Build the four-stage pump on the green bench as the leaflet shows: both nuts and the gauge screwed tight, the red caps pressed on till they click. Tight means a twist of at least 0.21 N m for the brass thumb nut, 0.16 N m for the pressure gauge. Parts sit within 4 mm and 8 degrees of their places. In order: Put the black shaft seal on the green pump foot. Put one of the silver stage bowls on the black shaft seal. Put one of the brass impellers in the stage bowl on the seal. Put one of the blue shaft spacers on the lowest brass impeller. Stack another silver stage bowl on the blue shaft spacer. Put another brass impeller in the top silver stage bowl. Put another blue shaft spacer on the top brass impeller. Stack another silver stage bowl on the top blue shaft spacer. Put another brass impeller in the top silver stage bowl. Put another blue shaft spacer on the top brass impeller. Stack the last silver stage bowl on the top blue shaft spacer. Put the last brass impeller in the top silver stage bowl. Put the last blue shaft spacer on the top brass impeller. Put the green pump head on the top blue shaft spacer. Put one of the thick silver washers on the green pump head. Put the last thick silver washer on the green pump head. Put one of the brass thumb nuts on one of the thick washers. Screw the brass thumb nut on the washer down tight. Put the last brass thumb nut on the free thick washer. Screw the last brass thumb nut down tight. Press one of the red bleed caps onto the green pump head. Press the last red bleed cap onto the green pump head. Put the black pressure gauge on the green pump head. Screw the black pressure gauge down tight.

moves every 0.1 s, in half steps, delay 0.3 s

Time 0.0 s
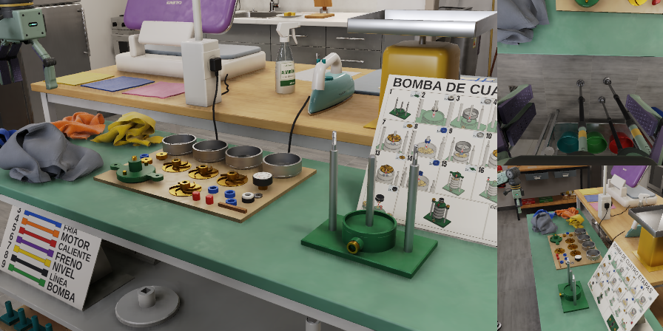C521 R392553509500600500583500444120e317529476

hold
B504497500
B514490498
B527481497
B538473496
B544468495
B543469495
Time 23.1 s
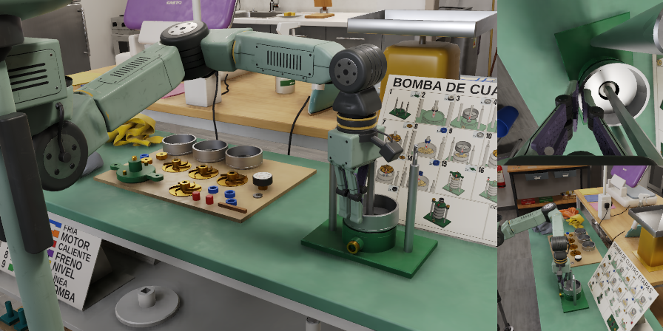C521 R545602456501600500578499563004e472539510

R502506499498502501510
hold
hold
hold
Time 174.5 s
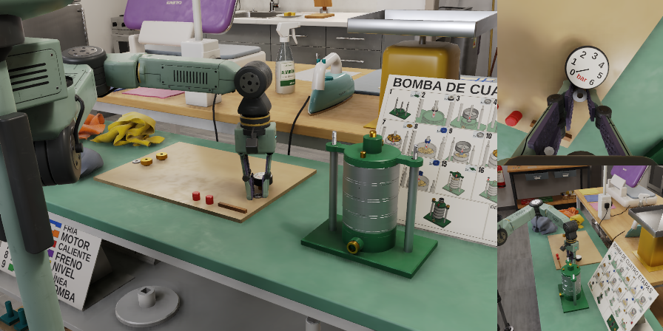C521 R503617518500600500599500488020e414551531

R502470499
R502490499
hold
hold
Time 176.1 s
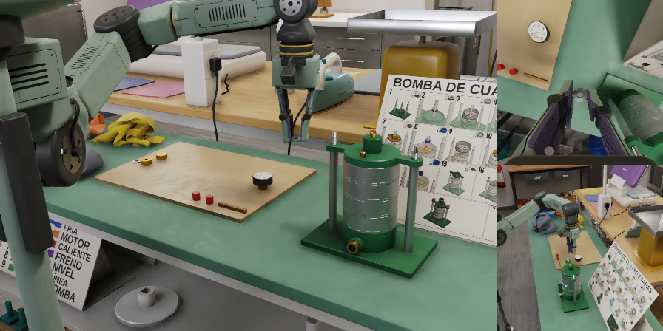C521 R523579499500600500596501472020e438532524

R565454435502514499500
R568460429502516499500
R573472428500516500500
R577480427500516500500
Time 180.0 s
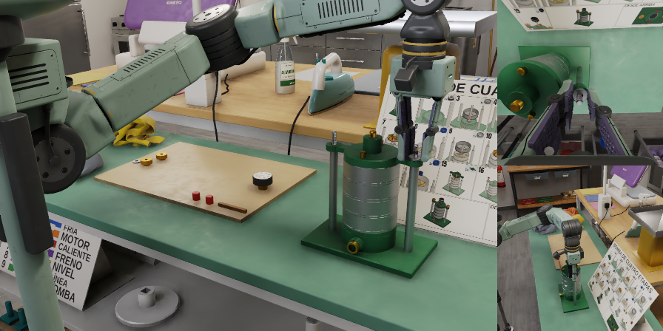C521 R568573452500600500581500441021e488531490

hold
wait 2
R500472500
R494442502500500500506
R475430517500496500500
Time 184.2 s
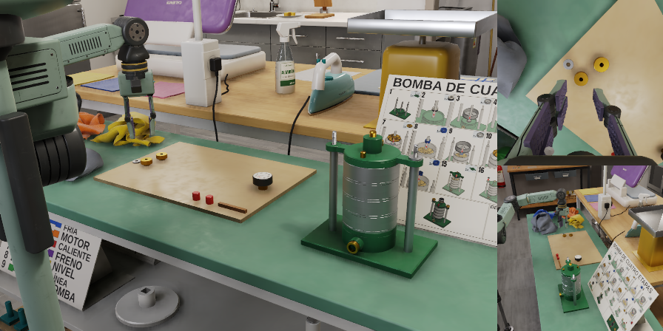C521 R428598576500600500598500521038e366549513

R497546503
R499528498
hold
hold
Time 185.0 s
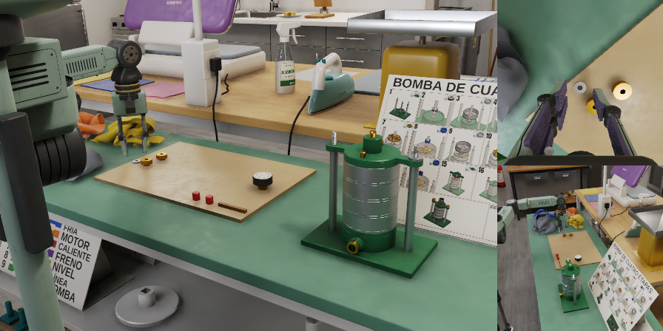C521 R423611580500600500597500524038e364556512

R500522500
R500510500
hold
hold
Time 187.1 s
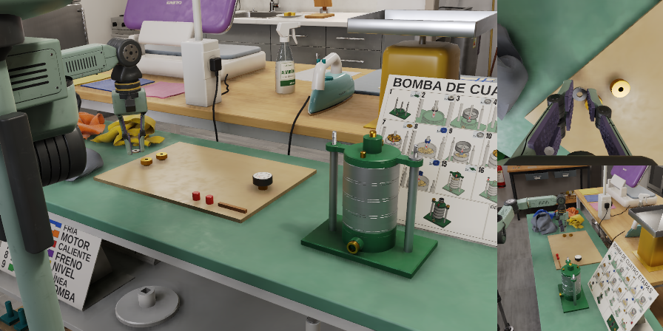C521 R423609580500600500597500524019e364556512

hold
R502496499
R505476496
R512454487500502500500
R536444465500508500500
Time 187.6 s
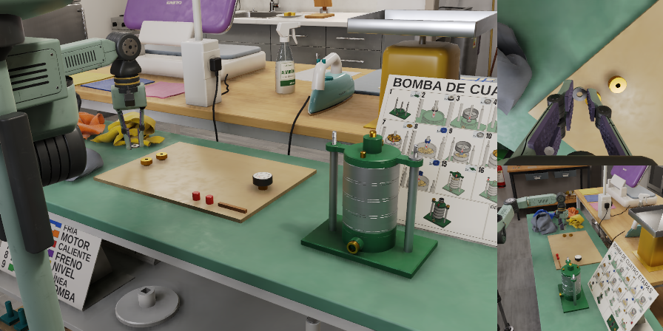C521 R423606580500600500597500524019e364554512

R562448446500514500500
R572458437500516500500
R575464431500518500500
R574470432497516500500
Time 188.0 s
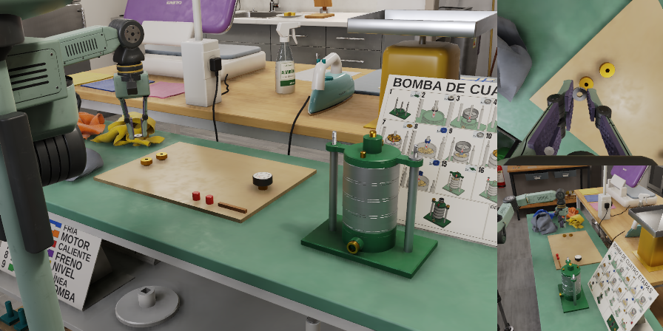C521 R427598576500600500598500521019e365549512

R577472433497516500500
R576470435499516498500
R577468433500518500500
R578466431500518500500
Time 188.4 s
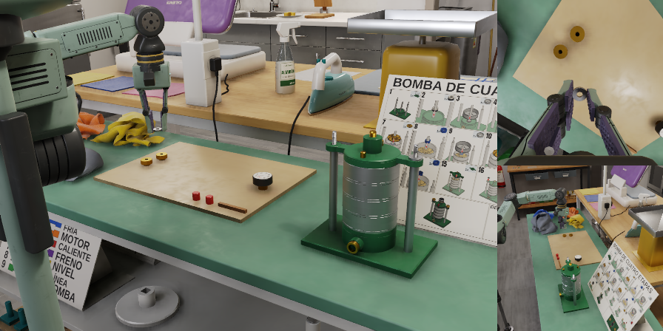C521 R445590560500600500600500508019e368544513

R577468430499518498500
R574466432499516498500
R572464434499516498500
R575462434497516500500
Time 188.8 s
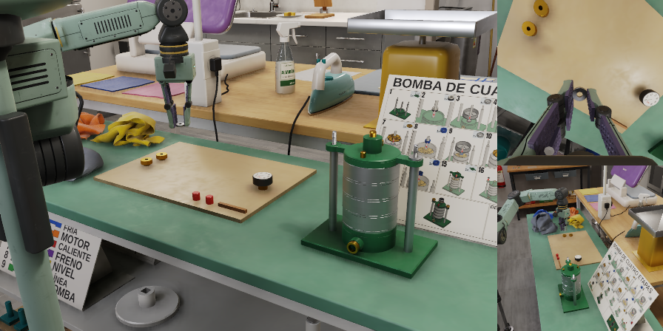C521 R459584548500600501600500496019e376540517

R575464431498516501500
R577466430500516500500
R577468433499516498500
R579468433499518498500e578470504
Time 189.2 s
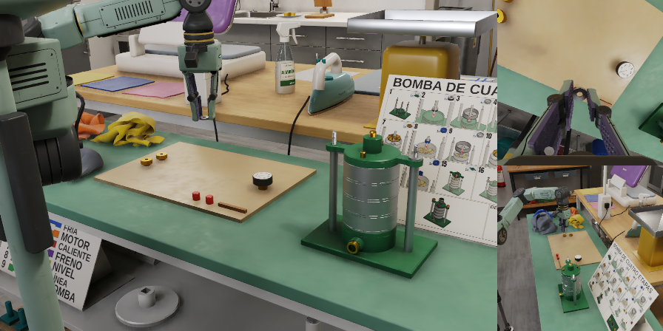C521 R477575531500600500598500483019e388534520

R579466433500518500500
R580464430500518500500
R577468433500516497500
R581472431500516497500
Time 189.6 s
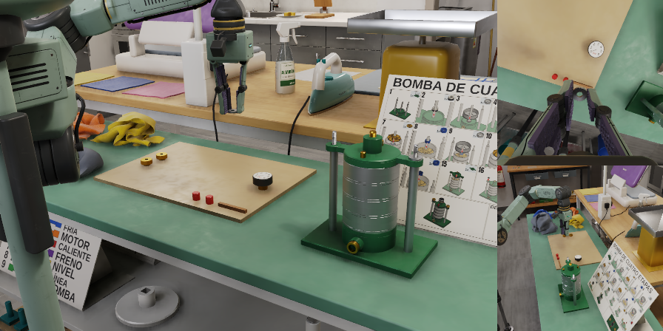C521 R494568517499600500595501470019e404528523

R584476432499516498500e598496491
R584482429500518500500e607510491
R582488430500518500500
R581492429500516497500
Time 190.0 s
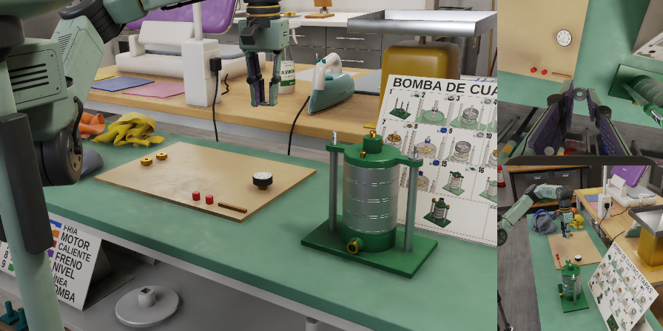C521 R509562504500600500592500460019e423522521

R577498430500516497500
R571504435500516497500
R563510445500514500500
R539524466500508500500
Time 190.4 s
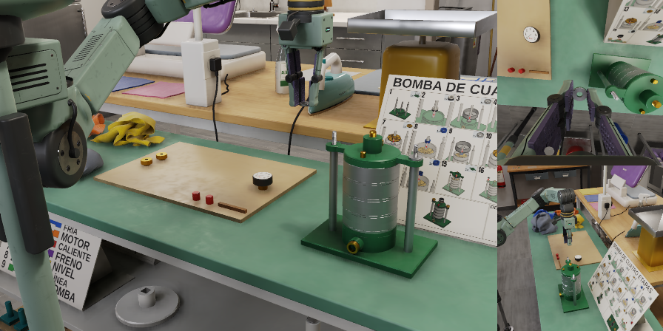C521 R529558487500600500585500448019e445523517

R517536485
R503528500
hold
R500500500
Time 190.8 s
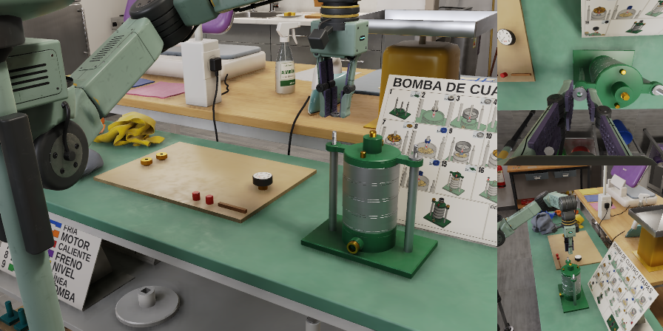C521 R540561477499600500581501441019e460524511

hold
R499500498
R495500494
R491500487
R491500484
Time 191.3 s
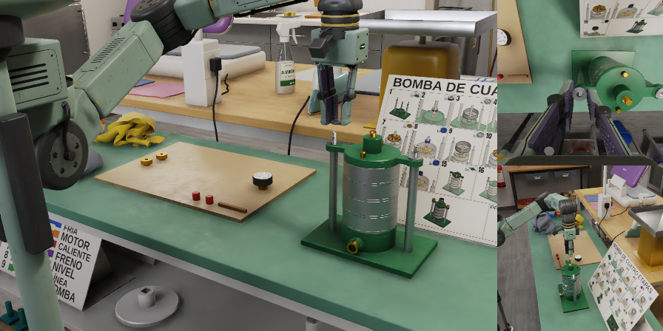C521 R540564477500600500581500441019e460525512

R491502484
R496504490
R500508494
R500510497
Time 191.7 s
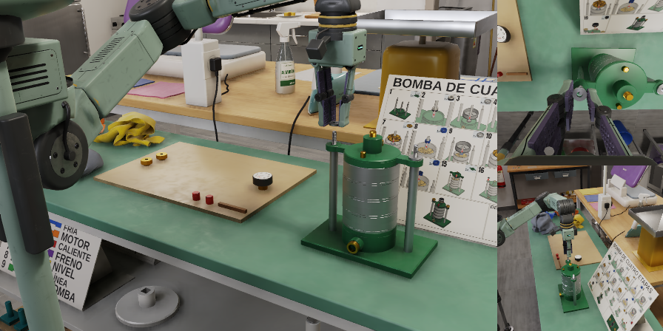C521 R539565475500600500581500441019e459525512

R500512497
R500512500
R500510500
R500508500
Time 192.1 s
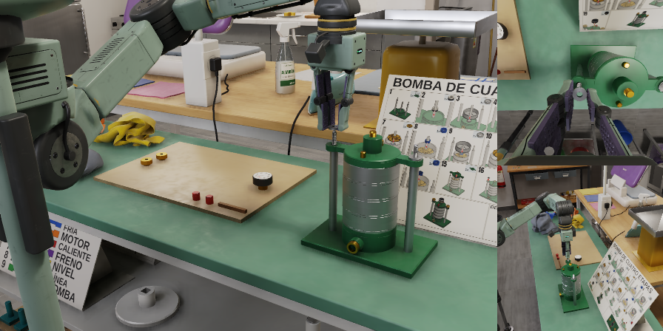C521 R538566473500600500581500441019e460525512

hold
hold
R501498502
R501488502
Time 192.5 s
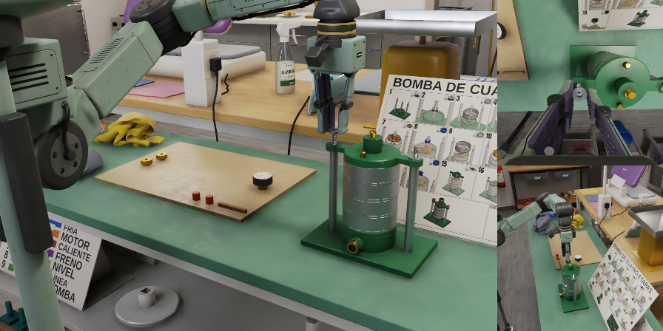C521 R538567473500600500581500441019e460526513

R501482504
R504484507
R508492515
R509500516
R505502512
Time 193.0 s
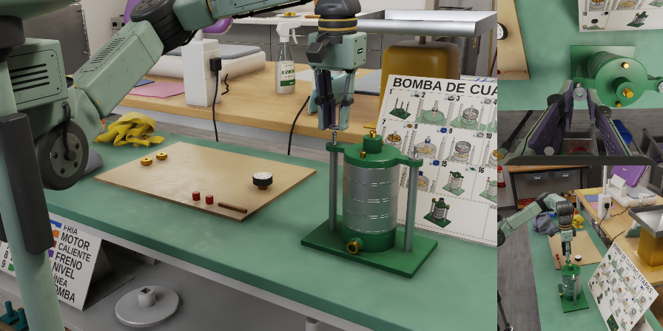C521 R538565474500600500581500441019e460525512

hold
hold
hold
R495502491
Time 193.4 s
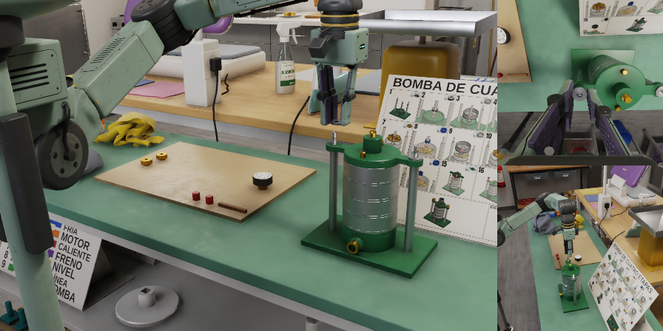C521 R540564476500600500581500441019e460525512

R491506484
R494510487
R498510494
R500512497
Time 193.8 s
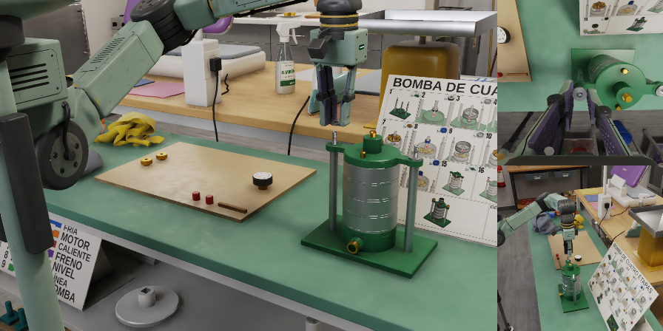C521 R540564476500600500581500441019e460525512

R500512500
R500512500
R500510500
hold
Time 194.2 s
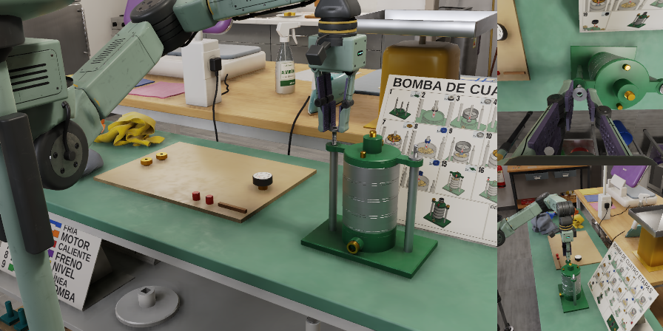C521 R539567474500600500581500441019e460526512

hold
hold
R502512499
R502526499
R502528499
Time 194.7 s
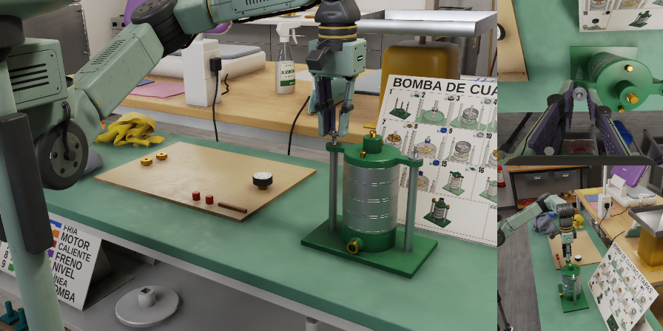C521 R539569474500600500581500441019e460527513

R500520497
R502510499
hold
hold
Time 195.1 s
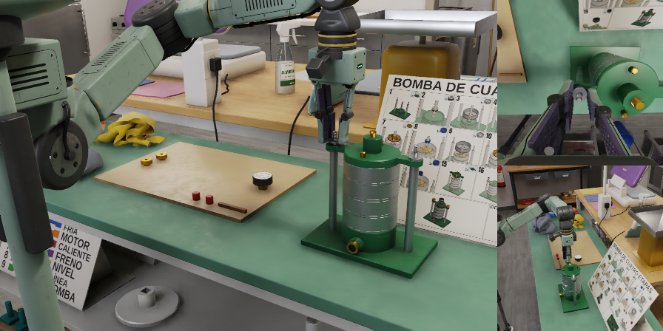C521 R539573474500600500581501441019e460529514

R502504499500500500514
R502504499500500500513
hold
hold
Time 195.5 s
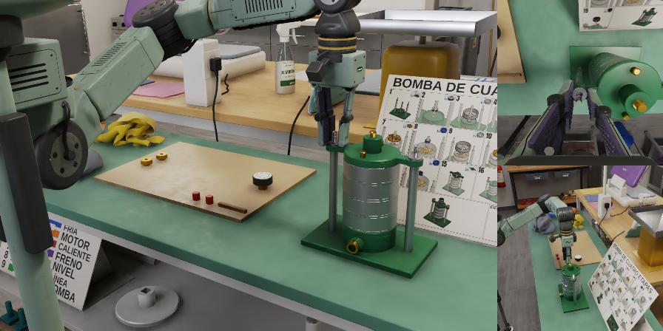C521 R539573474500600500581500441019e460529514

hold
R500504500
R500504500500500500500
hold
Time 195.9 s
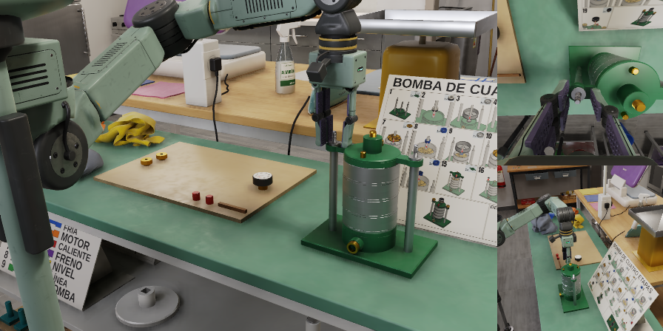C521 R539573474500600500581500441032e460529514

hold
R502476499
R498450501500500500516
R482434516500496500500
R461436537500492500500
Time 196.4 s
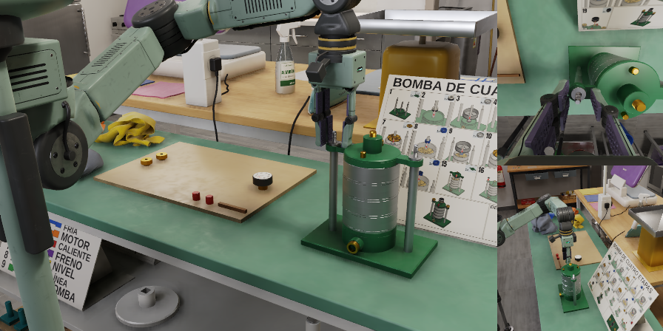C521 R539573474500600500581500441032e460529514

R441462557500486500500e432478520
R427488572501484502500
R421504577498482501500
R421510577498482501500
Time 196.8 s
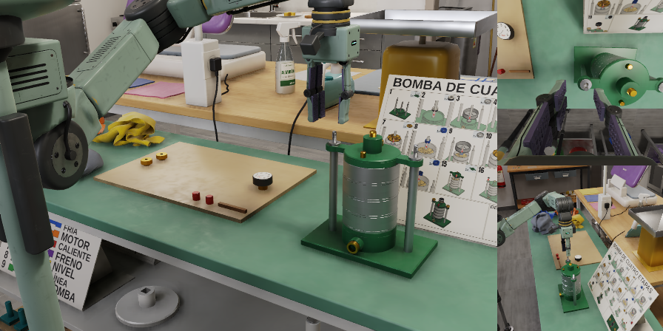C521 R535561477501600500582499443044e456524514

R419516577501482502500
R416520574501482502500
R417530573498482501500
R423538573498482501500
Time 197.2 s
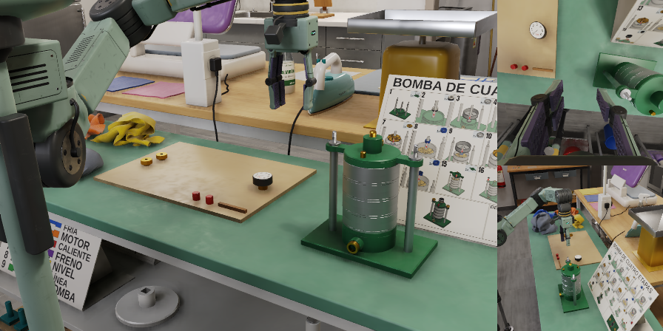C521 R519560493501600500589499454048e436524520

R424542575501482502500e410526507
R423540576501482502500e411524501
R426536573501484502500
R430536572500484503500
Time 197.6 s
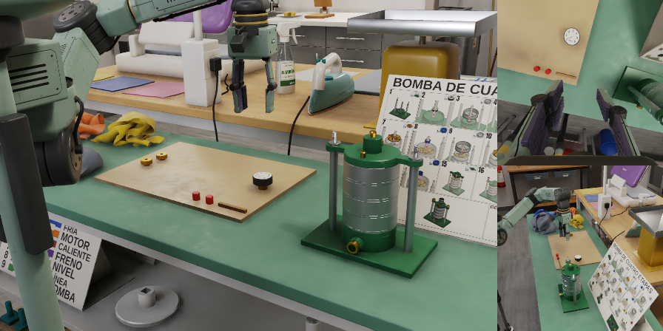C521 R504565506501600500593499465048e416530525

R429534571498482501500
R422534572500482500500e423522482
R419534574501482502500e424498471
R422532574501482502500e434494470
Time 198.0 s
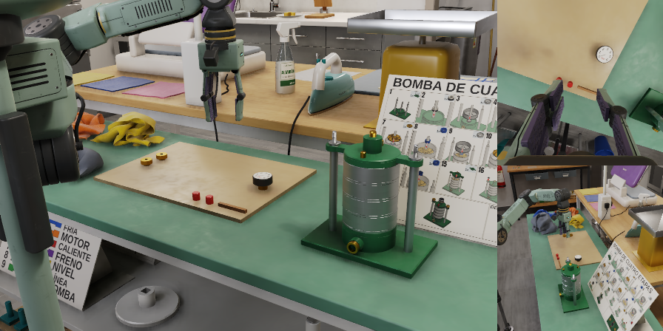C521 R487574522501600500597499477048e398536525

R425532572501482502500e441508475
R425536569500482500500
R426536568500482500500
R425536569501482502500
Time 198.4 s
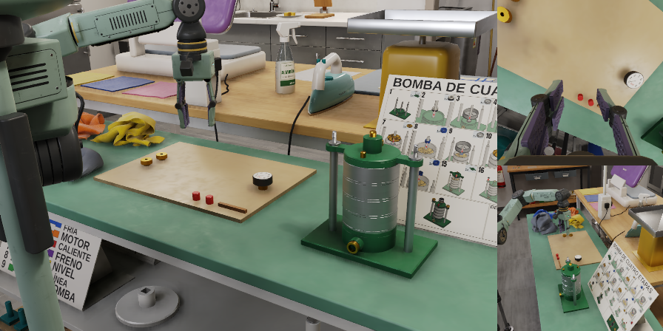C521 R471581538500600500599500490048e383538520

R422534572501484502500
R417532575503482500500
R419534574503482500500
R426536570500484500500
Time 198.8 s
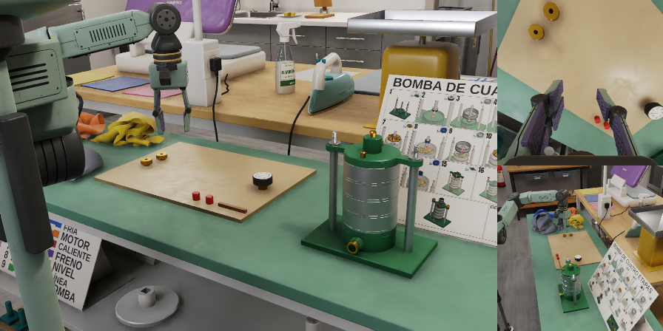C521 R453590554500600499600500505048e372544516

R444540555500486500500
R464542535501490502500
R483548517
R498548507
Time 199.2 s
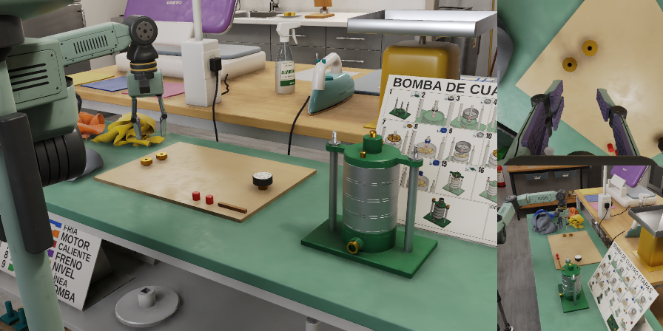C521 R435597570501600499598500517048e367549513

R503530500
hold
hold
hold
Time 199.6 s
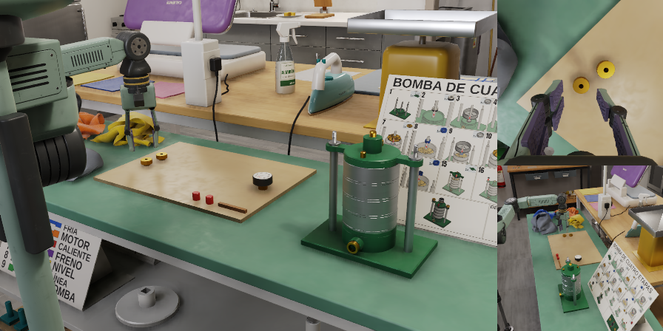C521 R430606575500600499598500522048e365554513

R504518499
R505534496
R503538497
R500528500
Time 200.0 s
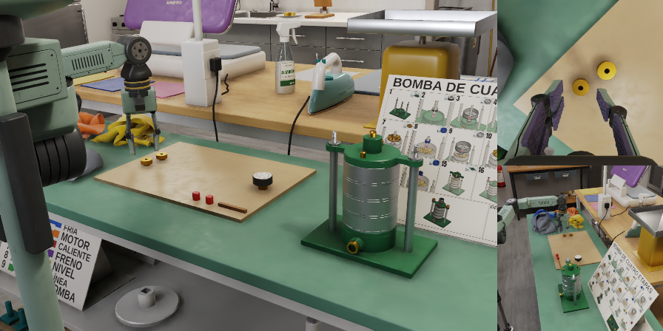C521 R431608575500600500598500522048e365554513

R501516502
hold
hold
R500498500500500500471
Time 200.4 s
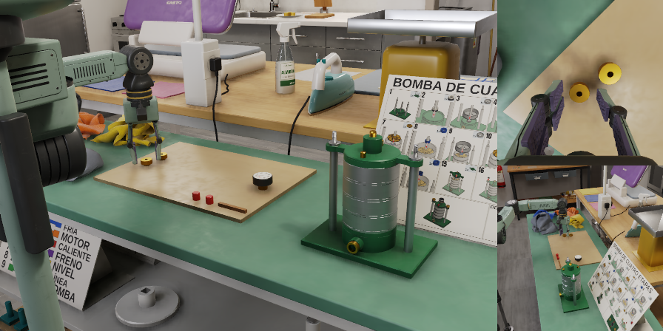C521 R431615574500600500598500522048e365558513

hold
R500500500
hold
hold
